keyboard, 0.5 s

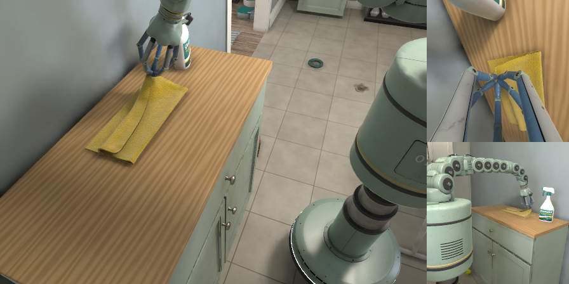R -195 498 751, -40 91 14, -6 12 -99, 2, tips 0 -12 191, 7 -2 193, 2 3 192, -4 5 190, -13 -4 190. Camera 1484, -2 74 68, 100 3 0

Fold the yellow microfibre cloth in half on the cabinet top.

> z8
